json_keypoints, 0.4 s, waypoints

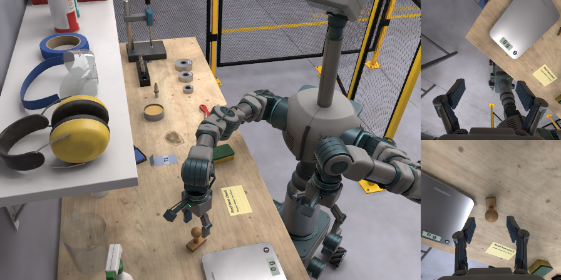R 672 -77 95, -1 0 -100, -13 -99 0, 63. L 543 210 219, 0 0 -100, 0 -100 0, 96. Camera 1238 384 1025, -62 -46 -64, -61 79 2
{"right": {"points": [672.2, -76.1, 215.1, 677.1, -35.5, 94.9, 666.1, -117.7, 95.3]}, "left": {"points": [543.2, 209.7, 339.3, 543.0, 151.6, 219.3, 542.9, 267.6, 219.2]}}

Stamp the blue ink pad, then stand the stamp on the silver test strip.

{"right": {"points": [671.6, -77.6, 176.3, 676.9, -36.5, 56.4, 666.1, -118.2, 56.3]}, "left": {"points": [543.1, 209.4, 339.3, 542.9, 151.3, 219.4, 542.8, 267.3, 219.3]}}
